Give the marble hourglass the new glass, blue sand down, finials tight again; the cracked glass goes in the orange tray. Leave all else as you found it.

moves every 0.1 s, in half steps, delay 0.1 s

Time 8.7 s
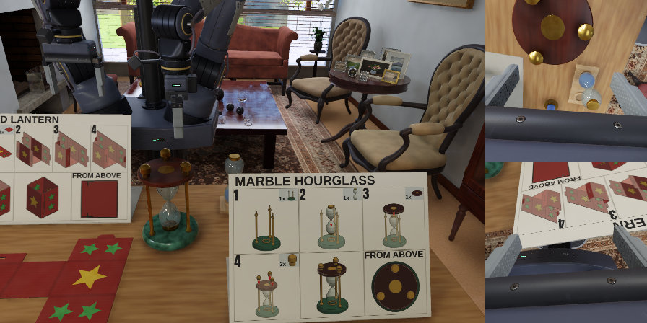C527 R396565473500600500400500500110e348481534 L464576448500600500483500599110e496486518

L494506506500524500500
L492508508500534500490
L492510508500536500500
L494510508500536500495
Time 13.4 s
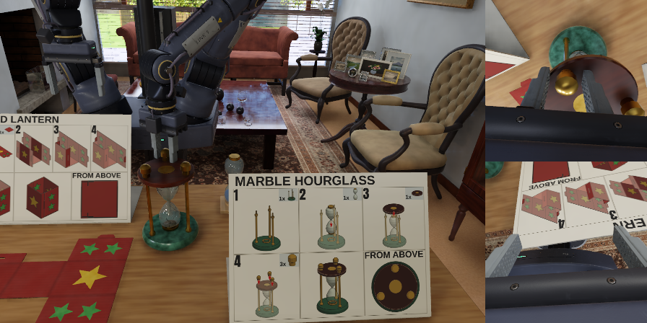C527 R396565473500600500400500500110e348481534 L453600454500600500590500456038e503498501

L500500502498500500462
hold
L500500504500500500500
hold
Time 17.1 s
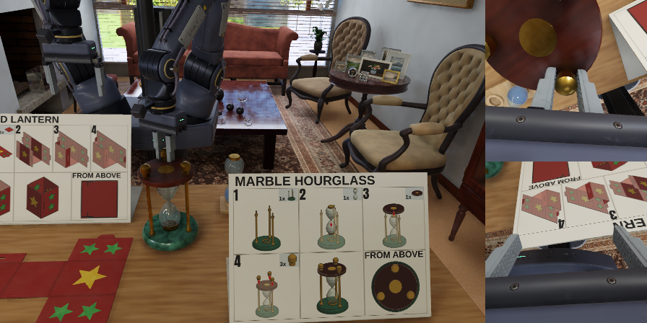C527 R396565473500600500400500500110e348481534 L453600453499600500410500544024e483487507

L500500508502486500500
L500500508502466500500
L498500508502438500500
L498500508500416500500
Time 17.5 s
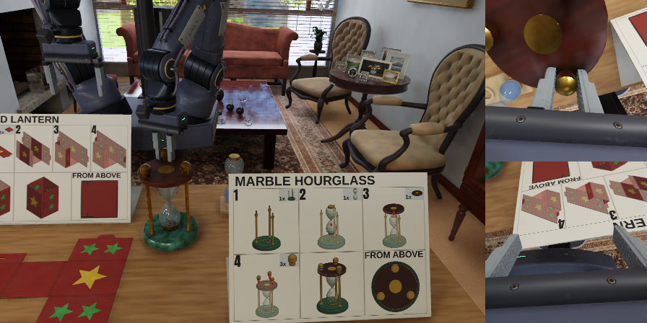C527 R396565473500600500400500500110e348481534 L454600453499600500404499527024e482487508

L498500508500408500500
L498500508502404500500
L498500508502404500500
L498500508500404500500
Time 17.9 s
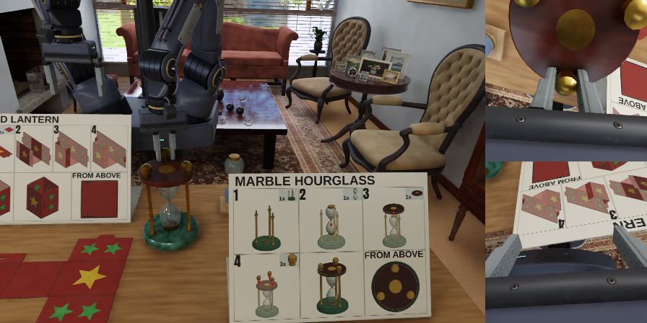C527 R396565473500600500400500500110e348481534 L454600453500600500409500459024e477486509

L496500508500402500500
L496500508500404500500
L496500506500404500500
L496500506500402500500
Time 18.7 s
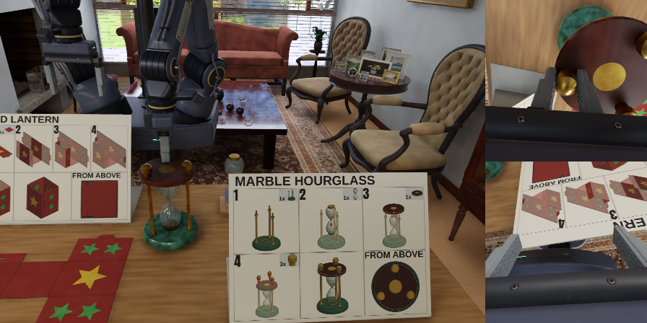C527 R396565473500600500400500500110e348480534 L453599454500600500522500402024e465484512

L496500502500402500500
L496500502500410500500
L496500502500446500500
L498500502500478500500
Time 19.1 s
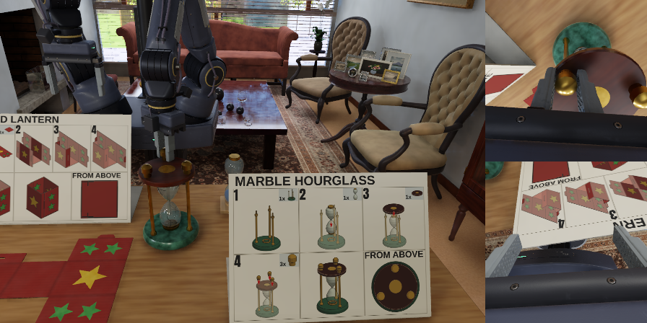C527 R396565473500600500400500500110e348480534 L453599454500600500582500443024e457484513

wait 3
L498498502
L498496502
hold
L500494502
hold
hold
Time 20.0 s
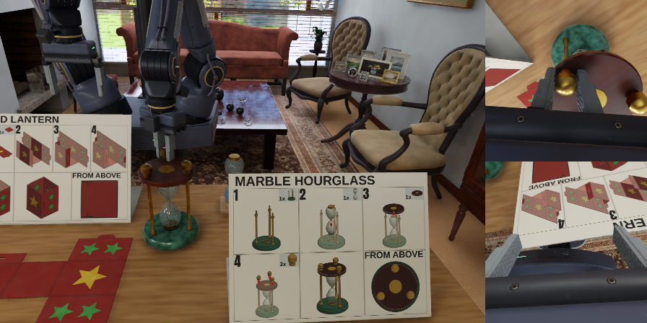C527 R396565473500600500400500500110e348481534 L453599454500600500585500447024e455485513

L498496502498502500515
L498496502498502500512
hold
hold
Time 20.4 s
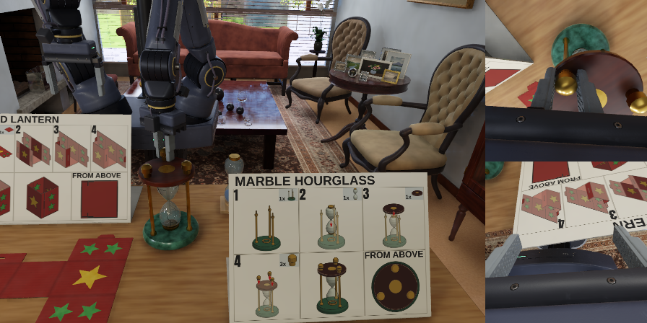C527 R396565473500600500400500500110e348481534 L453599454500600500585500447024e455484513

hold
L502500504
L502502504500508500500
L500504506500522500500
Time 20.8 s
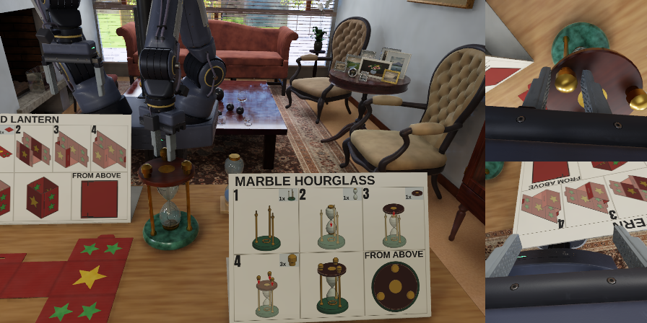C527 R396565473500600500400500500110e348480534 L452599454500600500584500446036e455484514

L498504506500550500500
L500502504500582500500
L502500504500602500500
L502500502500608500500
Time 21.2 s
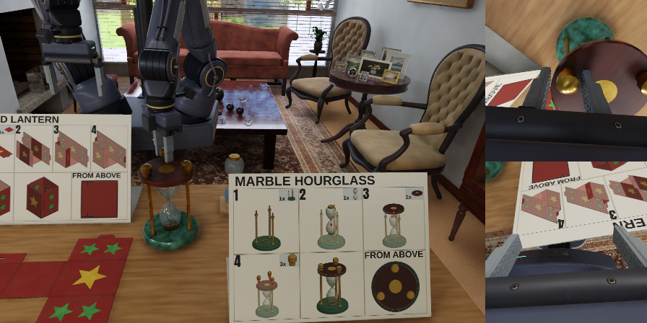C527 R395565473500600500400500500110e348480534 L452599454500600500559500420036e460484513

L500500502500610500500
L500500504500608500500
L502500504500608500500
L502500504500610500500
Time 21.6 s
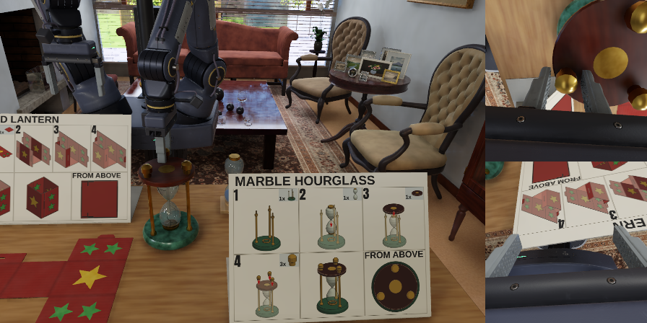C527 R396565473500600500400500500110e348480534 L453599454500600500483500401036e468484511

L500500504500610500500
L500502504500608500500
L500502504500610500500
L500500504500608500500
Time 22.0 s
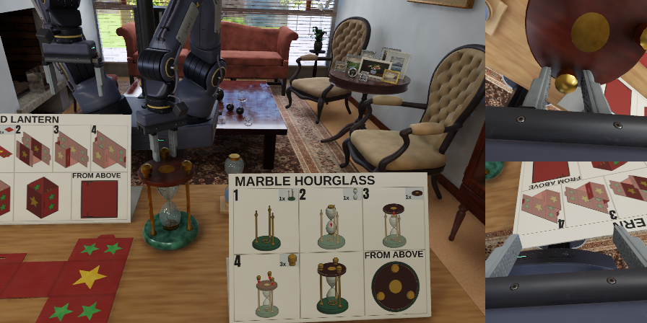C527 R396565473500600500400500500110e348480534 L453599454500600500416500446036e476485509

L500500504500610500500
L500502502500608500500
L500502502500610500500
L500500504500608500500
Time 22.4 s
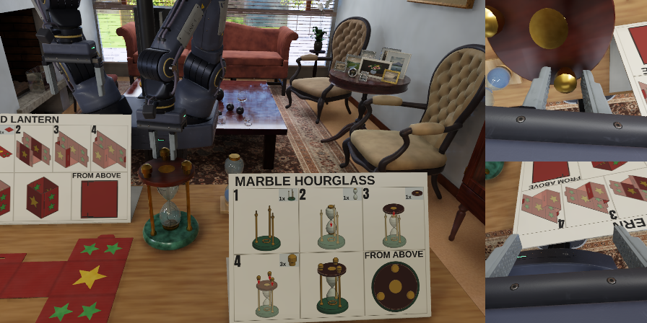C527 R396565473500600500400500500110e348480534 L453599454500600500403500525036e482487508

L500500504500610500500
L500502502500610500500
L500502502500610500500
L500502504500610500500
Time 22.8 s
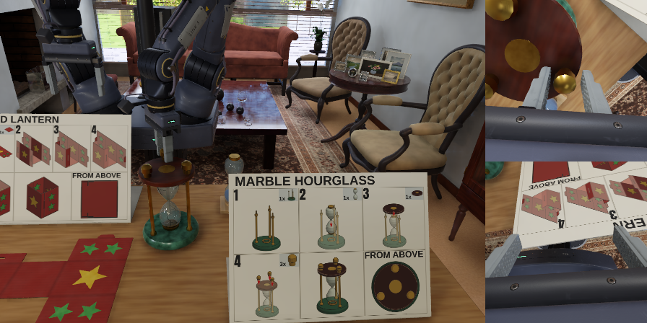C527 R396565473500600500400500500110e348480534 L453599454500600501451500587036e487489506

L500500504500608500500
L500500504500610500500
L500500502500612500500
L500502502500608500500
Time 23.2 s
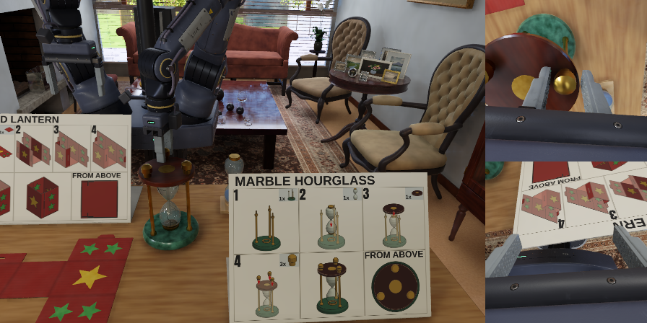C527 R396565473500600500400500500110e348480534 L453599454501600501531499595036e492491505

L500502502500610500500
L500502504500610500500
L498500504500610502500
L498500504500610502500
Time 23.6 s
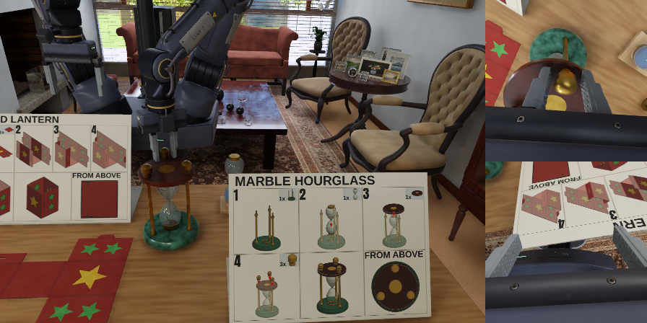C527 R396565473500600500400500500110e348480534 L453599454501600500590499543036e497494503

L500500502500610500500
L500502502500608500500
L500500502500586500500
L500500502498540500500
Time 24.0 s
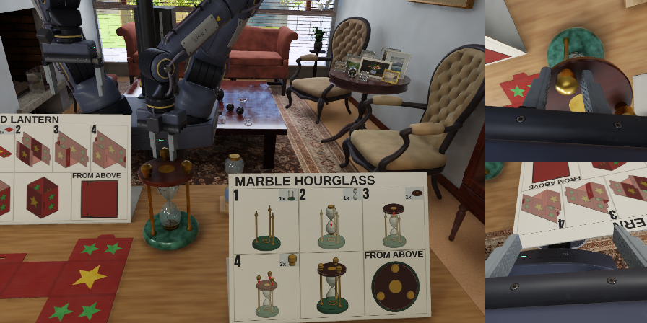C527 R396565473500600500400500500110e348480534 L452599454501600500596499472036e502497501

L500500504498512500500
hold
hold
L500500502500498500464
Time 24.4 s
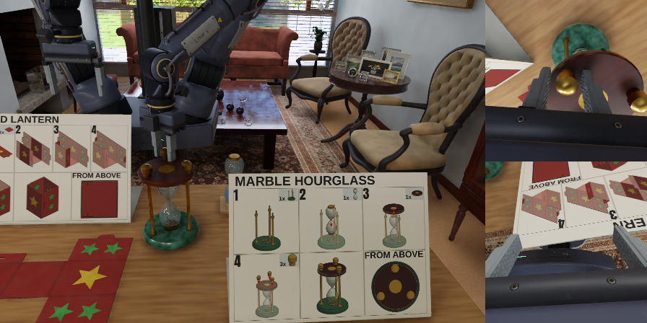C527 R396565473500600500400500500110e348480534 L453599454501600499584499446036e503498501

hold
hold
hold
hold
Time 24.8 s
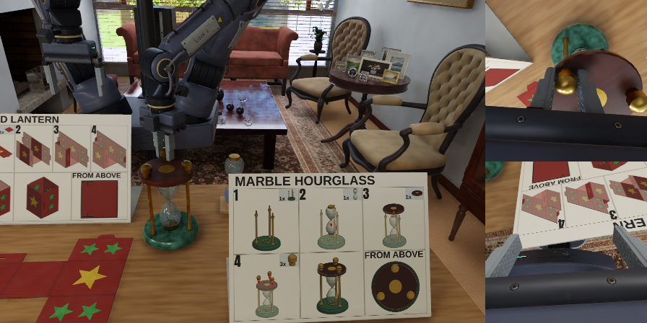C527 R396565473500600500400500500110e348480534 L453599454501600500585499447024e503498501

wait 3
L498502504500472500500
L498502504500444500500
L498502504500430500500
L498502504500430500500
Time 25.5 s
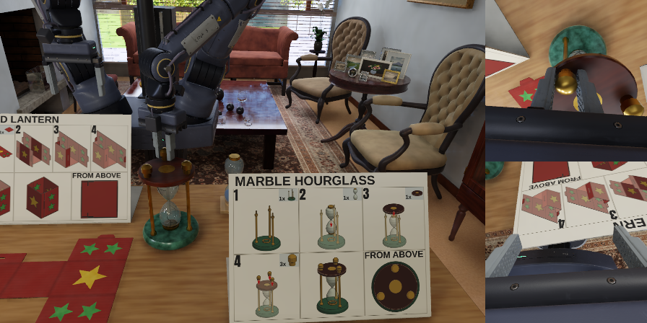C527 R396565473500600500400500500110e348480534 L453599454501600500593499464024e502497501

L498502504500430500500
L498502504500430500500
L500502504500432500500
L500502504500432500500
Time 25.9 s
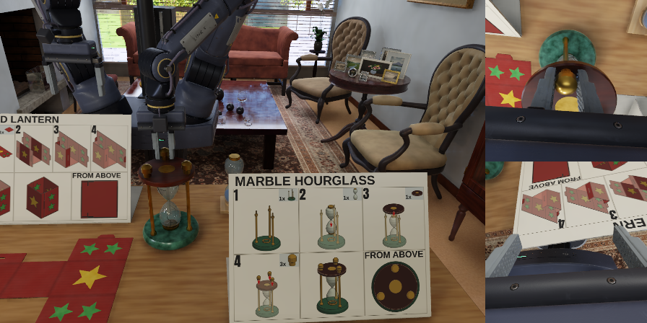C527 R396565473500600500400500500110e348480534 L453599454501600500599499516024e499495502

L500502504500432500500
L500502504500430500500
L500502504500430500500
L500502504500432500500
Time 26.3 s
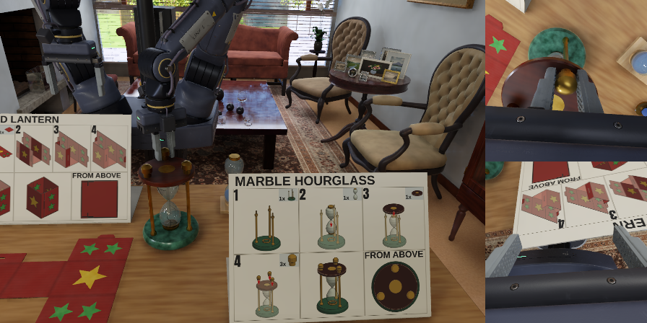C527 R396565473500600500400500500110e348480534 L453599454501600500578499563024e496493504

L500502504500432500500
L500502504500432500500
L500502506500432500500
L500502506500430500500
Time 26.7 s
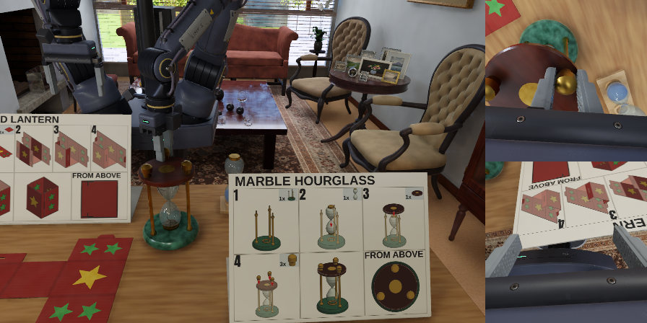C527 R396565473500600500400500500110e348480534 L453599454500600501537499593024e493491505

L500502506500432500500
L500502506500430500500
L500502506500430500500
L500502506500432500500
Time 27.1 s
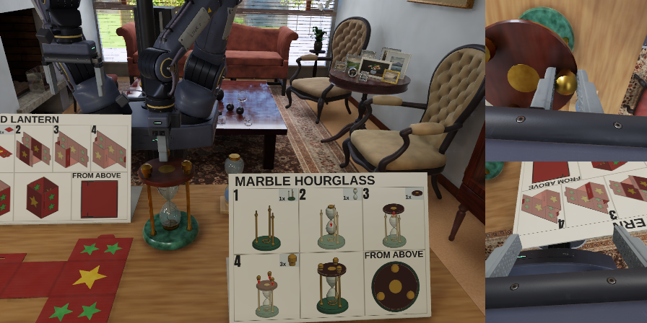C527 R396565473500600500400500500110e348481534 L453599454500600501486499599024e490490506

L500502506500430500500
L500502506500430500500
L500502506500432500500
L500502506500436500500
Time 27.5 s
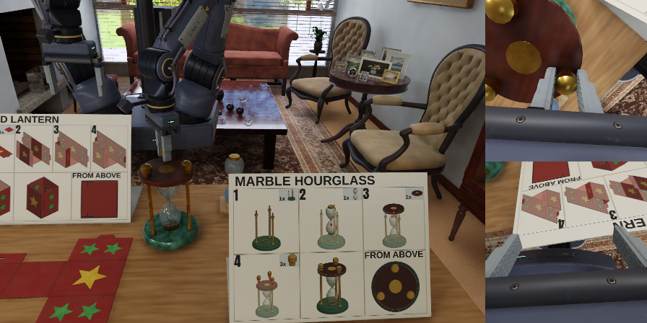C527 R396565473500600500400500500110e348480534 L453599453499600501439499579024e486488507

L500502506500460500500
hold
hold
L500500506500486500500
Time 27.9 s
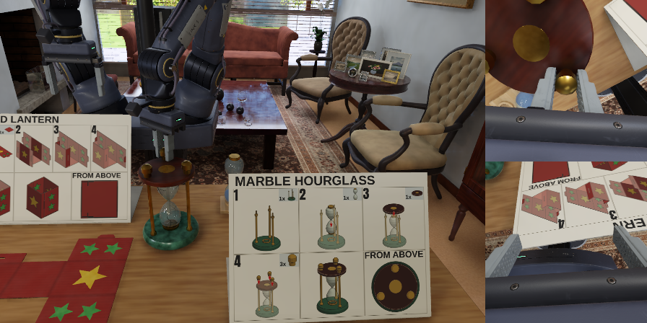C527 R396565473500600500400500500110e348481534 L453599453499600500418499557024e484488507

L500500506500468500500
L500500506500450500500
L500500506500438500500
L500500508500434500500
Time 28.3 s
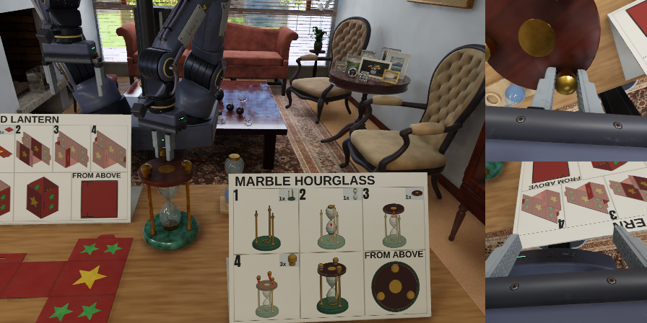C527 R396565473500600500400500500110e348481534 L453599454499600500407499537024e483487508

L500500508500434500500
L500500508500434500500
L500500506502434500500
L500500506502432500500
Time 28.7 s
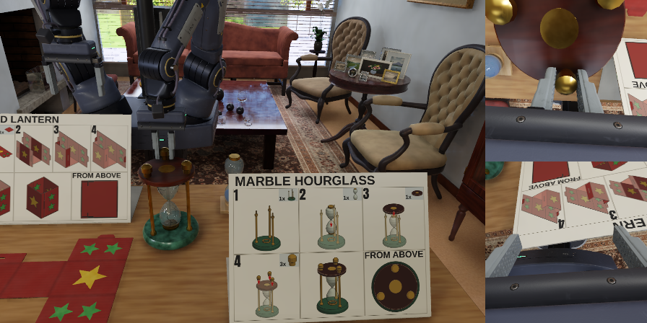C527 R396565473500600500400500500110e348481534 L453599454499600499401499489024e479486509

L500500508500434500500
L500500508500432500500
L498500506500434500500
L498500506502434500500
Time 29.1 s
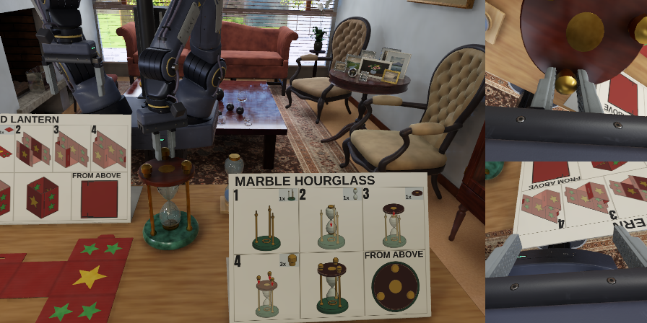C527 R396565473500600500400500500110e348480534 L453599454499600499419499441024e476485510

L498500506500434500500
L498500506500432500500
L498500506500432500500
L498500506500432500500
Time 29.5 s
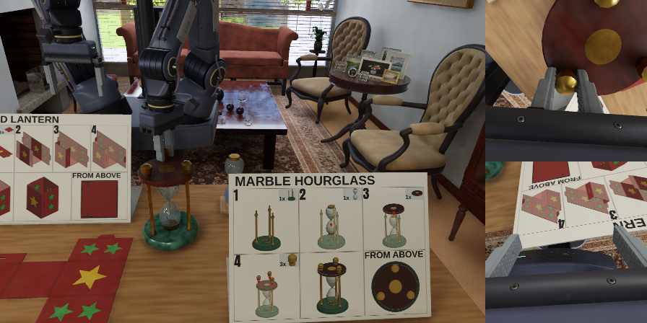C527 R396565473500600500400500500110e348480534 L453599454499600499457499410024e471484511

L498500506500432500500
L498500506500432500500
L498500504500432500500e473512477
L498500504500434500500
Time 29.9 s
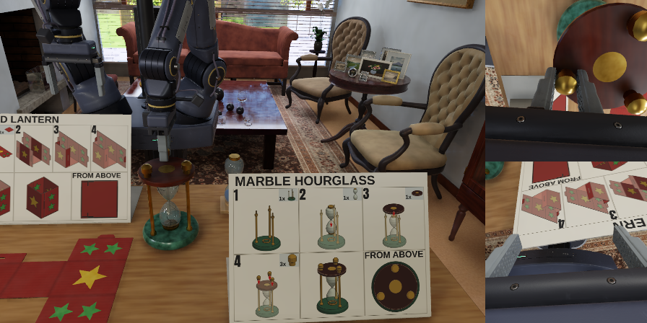C527 R396565473500600500400500500110e348480534 L453599454500600499507499400024e466484512

L498500504500432500500
L498500504500432500500
L498500504500432500500
L498500504500432500500
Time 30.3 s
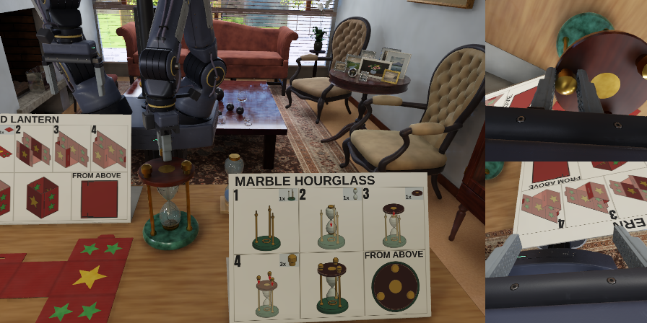C527 R396565473500600500400500500110e348481534 L453599454500600499554499416024e461484513

L498500504500438500500
L498500504500462500500
L498500504500488500500
hold
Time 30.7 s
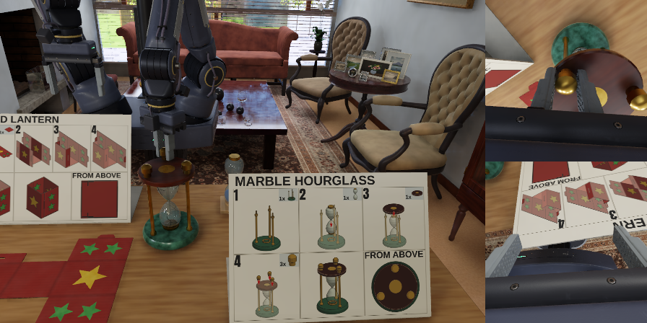C527 R396565473500600500400500500110e348481534 L453599454500600499584499446024e456484514

hold
L498498504
L498496504
L498494504
L498492504
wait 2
L500492504500502500515
L500492504500502500512
hold
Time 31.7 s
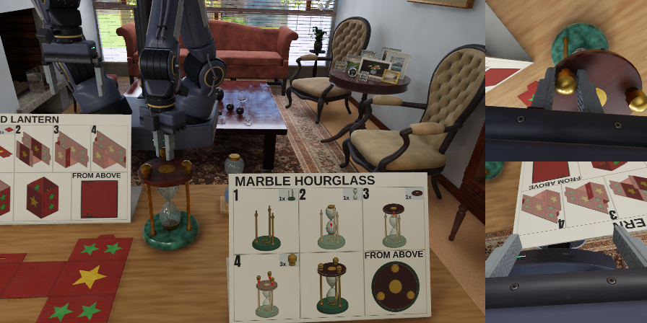C527 R396565473500600500400500500110e348481534 L453599454500600499585499447024e456484514

hold
L500498504
hold
L500504502500508500500
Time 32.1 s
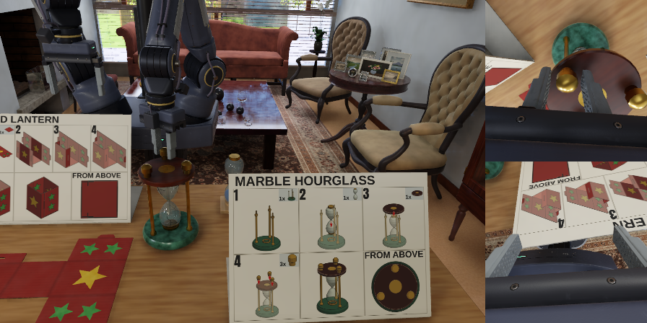C527 R396565473500600500400500500110e348481534 L452598454500600499584499446036e456484515

L500506504500522500500
L500506504500550500500
L500504504500582500500
L500502502500600500500
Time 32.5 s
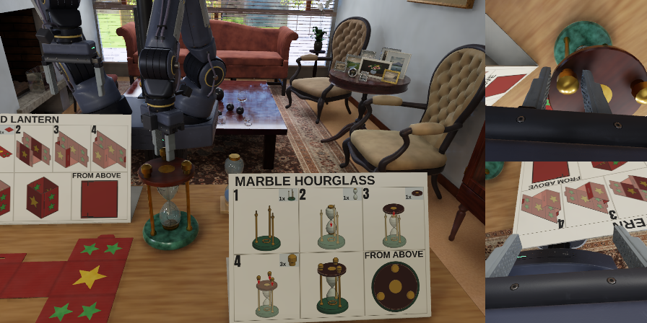C527 R395565473500600500400500500110e348481534 L452599454500600500572500431036e458484514

L500500502500606500500
L502500504500610500500
L502500504500608500500
L500500504500608500500
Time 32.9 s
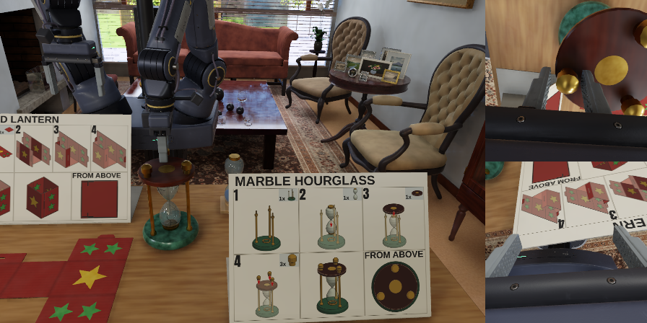C527 R396565473500600500400500500110e348481534 L452599454500600500512500401036e467484512

L500500502500610500500
L500500502500608500500
L500500504500608500500
L500500504500608500500
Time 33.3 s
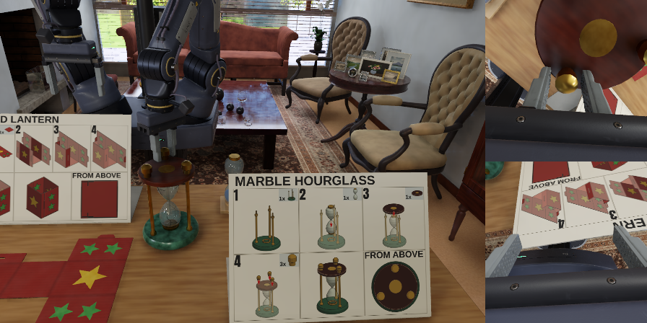C527 R396565473500600500400500500110e348481534 L453599454500600500428500430036e474485510

L500502504500612500500
L500502504500610500500
L500500504500610500500
L500500504500610500500
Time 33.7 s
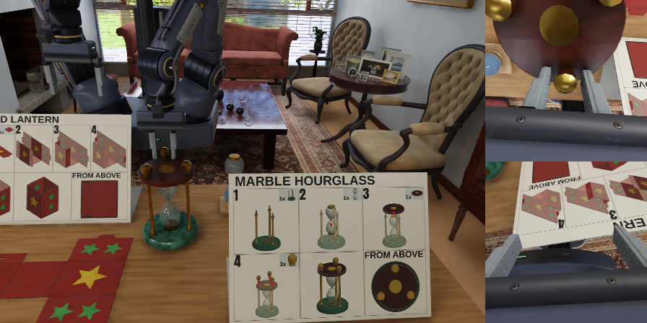C527 R396565473500600500400500500110e348481534 L453599454500600500400500504036e481486508

L500500504500610500500
L500502502500608500500
L500502502500608500500
L500500504500610500500
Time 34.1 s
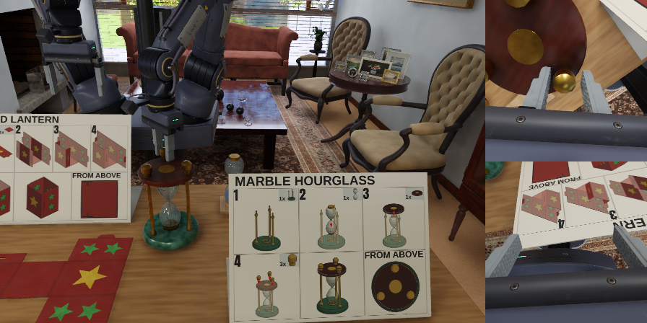C527 R396565473500600500400500500110e348481534 L453599454500600500434500576036e486488507

L500500504500610500500
L500500504500612500500
L500502502500610500500
L500502502500610500500
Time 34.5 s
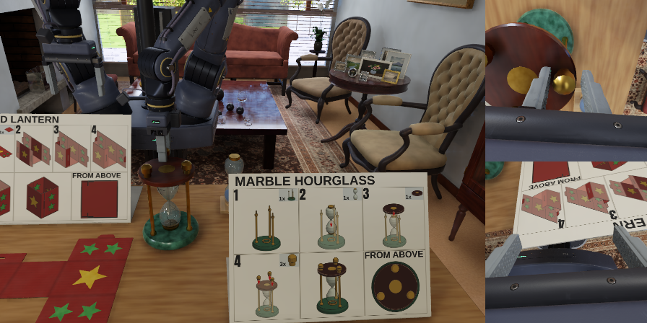C527 R396565473500600500400500500110e348481534 L453599454500600501511499599036e491490505

L500502502500610500500
L500500504500612500500
L500500502500608502500
L500500502500610502500
